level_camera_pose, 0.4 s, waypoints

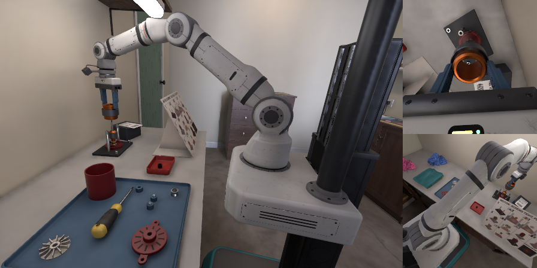R -405 165 849, 0 100 0, -90 0 43, 58. Base. Camera 1164, 2 31 95, 100 -6 0
R399541462500600500410500543058 B500500500

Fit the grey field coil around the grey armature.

R399556462500600500410500543048
